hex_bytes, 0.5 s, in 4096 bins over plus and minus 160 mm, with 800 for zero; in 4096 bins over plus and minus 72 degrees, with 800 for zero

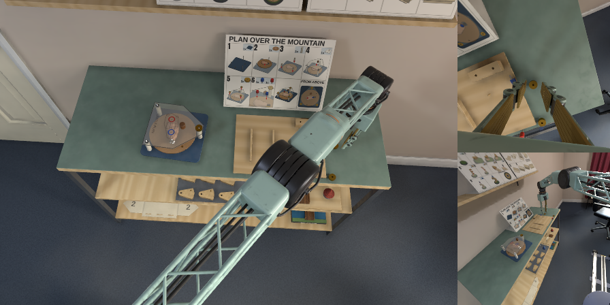R 447 1144 647, 0 100 0, 84 0 -55, 44. Base. Camera 2021, 1 89 46, 100 -1 0

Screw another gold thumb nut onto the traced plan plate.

7E77FC896800800800C0B800800800
